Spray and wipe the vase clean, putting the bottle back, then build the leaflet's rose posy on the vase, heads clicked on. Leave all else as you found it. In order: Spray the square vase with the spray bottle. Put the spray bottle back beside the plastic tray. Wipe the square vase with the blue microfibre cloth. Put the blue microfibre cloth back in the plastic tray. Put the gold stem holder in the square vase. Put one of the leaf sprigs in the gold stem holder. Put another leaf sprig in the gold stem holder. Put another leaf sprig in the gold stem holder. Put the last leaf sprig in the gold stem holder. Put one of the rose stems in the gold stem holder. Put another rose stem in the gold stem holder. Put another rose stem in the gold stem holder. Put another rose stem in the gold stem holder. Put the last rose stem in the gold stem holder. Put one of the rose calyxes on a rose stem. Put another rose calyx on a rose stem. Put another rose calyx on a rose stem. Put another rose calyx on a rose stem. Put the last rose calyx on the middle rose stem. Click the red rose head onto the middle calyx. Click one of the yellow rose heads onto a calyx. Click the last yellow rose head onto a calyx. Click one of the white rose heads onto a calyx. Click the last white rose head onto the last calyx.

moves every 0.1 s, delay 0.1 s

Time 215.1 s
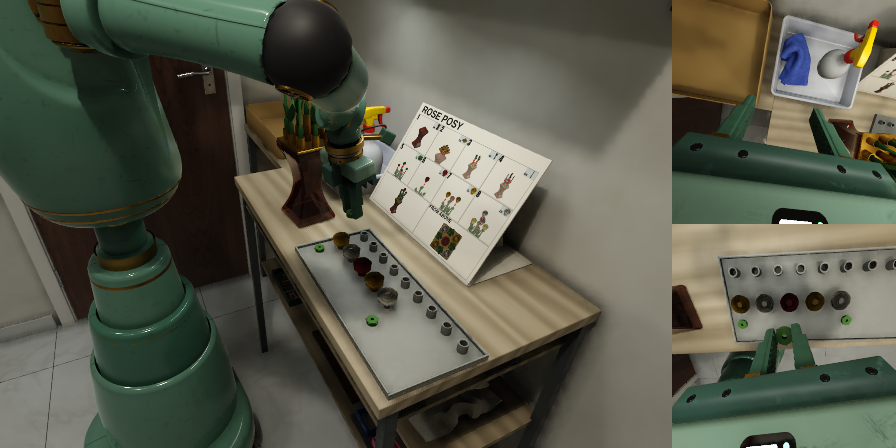C532 R509603435515598510557500418020e492518364 L470559576534593516542500409070e381518578

R487459535500499501500
R486460536e511478528
R485461536
R483462536
R481463537
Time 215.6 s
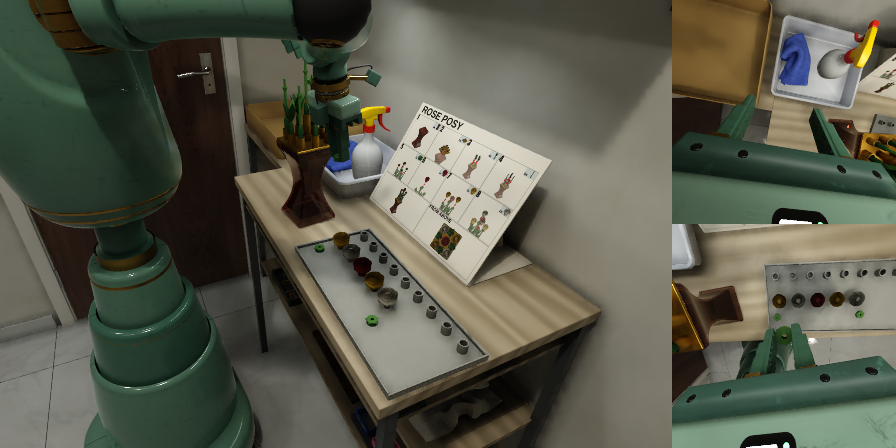C532 R502581454514599510558500418020e497507377 L470559576534593516542500409070e381518578

R481464536500499500500
R480463536
R478464536
R477464536
R477464535
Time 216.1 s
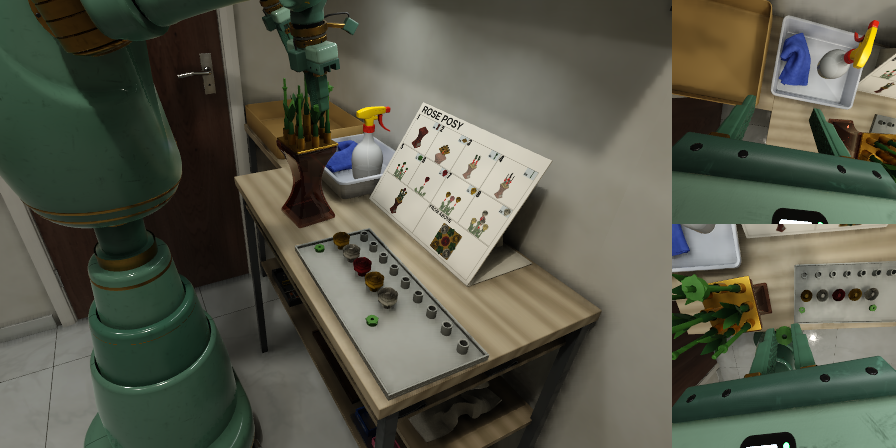C532 R491562473514599510558500419020e498494396 L470559576534593516542500409070e381518578

R478467533
R480471528
R486482520
R493497510
R498505503500499500500
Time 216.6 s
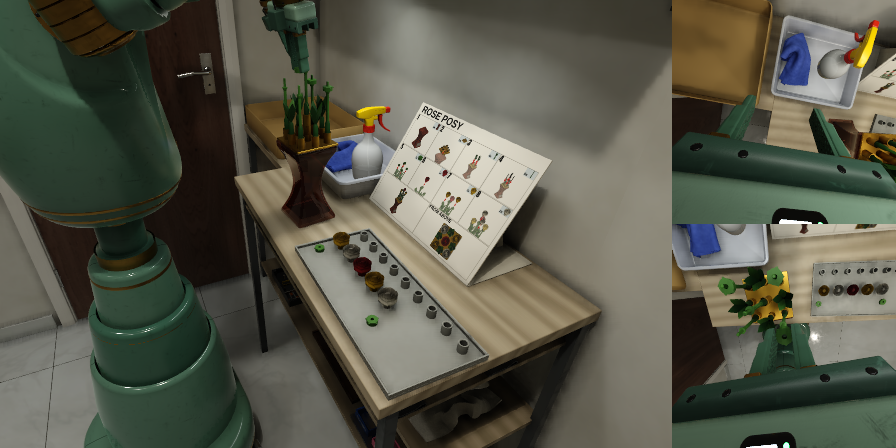C532 R481548487513599510558500419020e494482412 L470559576534593516542500409070e381518578

R500504500
hold
hold
hold
R499508499
R499515499
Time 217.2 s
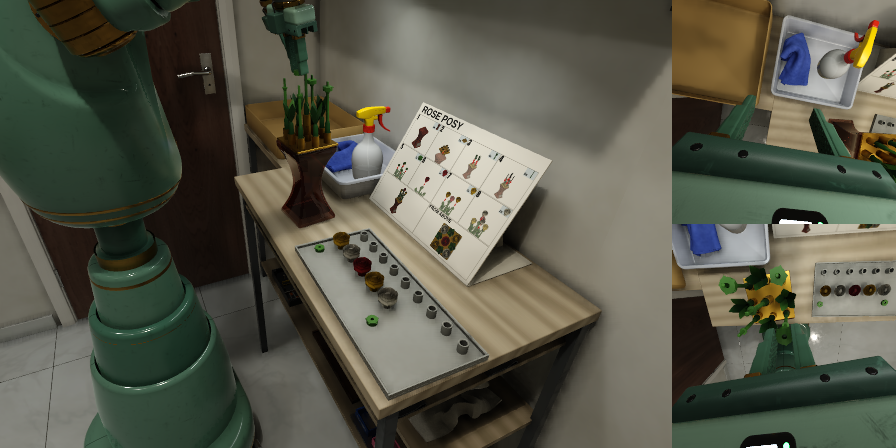C532 R481550488513599510559500419020e494483414 L470559576534593516542500409070e381518578

R499517499
R499513500
R499507500
hold
hold
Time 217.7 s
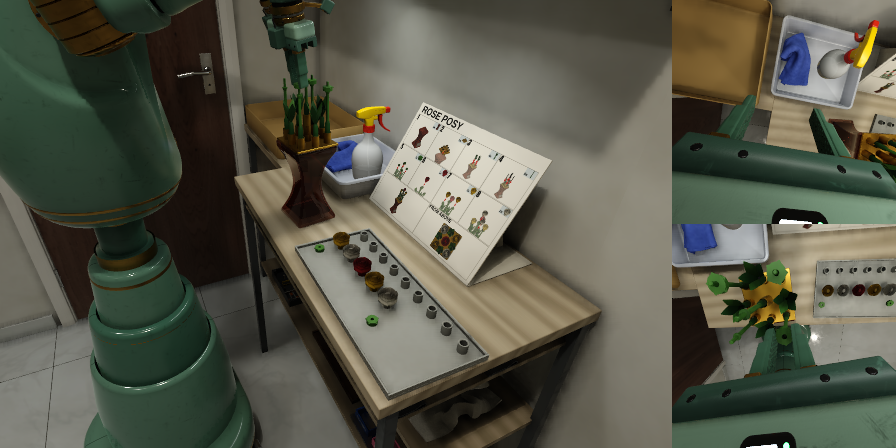C532 R481557487513599510559500419020e495487415 L470559576534593516542500409070e381518578

hold
R500507500
R500513500
R499510499
R499504499500500500515
R499500499500500500511
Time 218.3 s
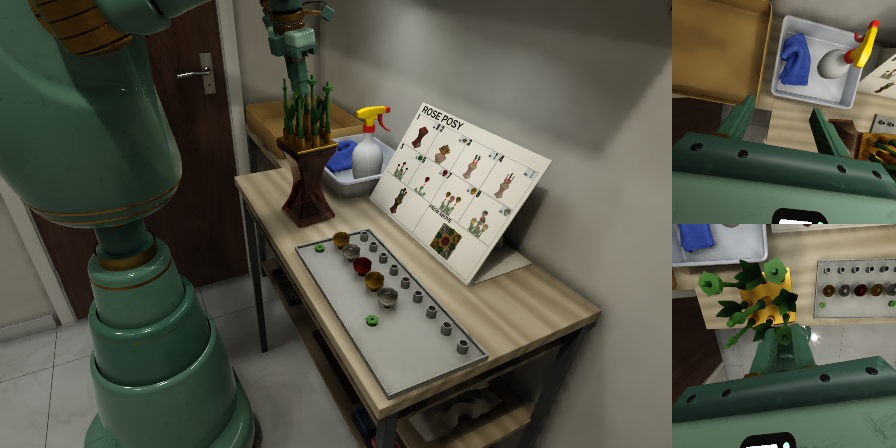C532 R481561487513599510559500419020e496489415 L470559576534593516542500409070e381518578

hold
R500500500
R500498500
R498487499
R497476497
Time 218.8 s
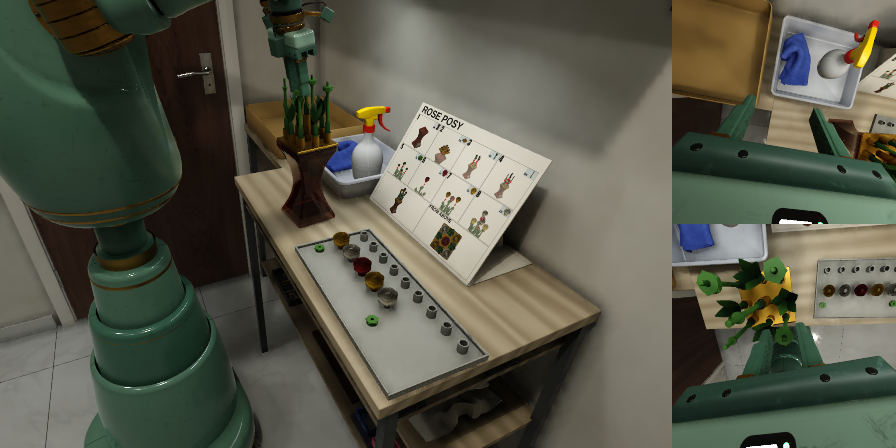C532 R481561487513599510559500419031e496489415 L470559576534593516542500409070e381518578

R498478495
R500487492
R507499481500500501500
R513509469499501501500
R518516460499501502500
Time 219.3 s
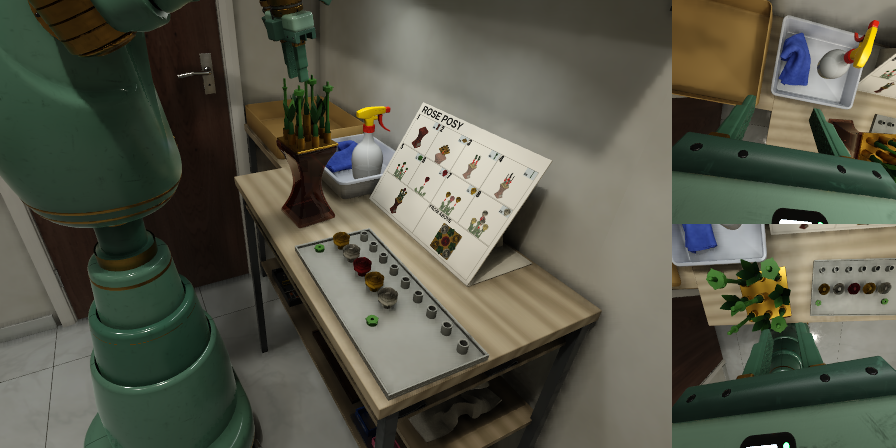C532 R481553483513599510559500419031e495485409 L470559576534593516542500409070e381518578

R519519456499500502500
R519522455498500502500
R518524455498500502507
R516526456498500502500
R515528457498501501500
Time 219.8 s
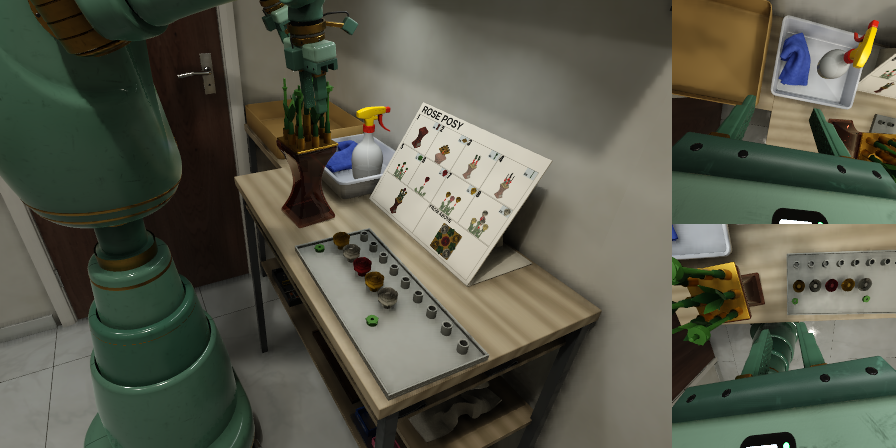C532 R491564461510599508559501419038e497494386 L470559576534593516542500409070e381518578

R514530459498501501500
R513533460498500502500
R511535461498500502500
R511536462498501502500
R511537463498501502500
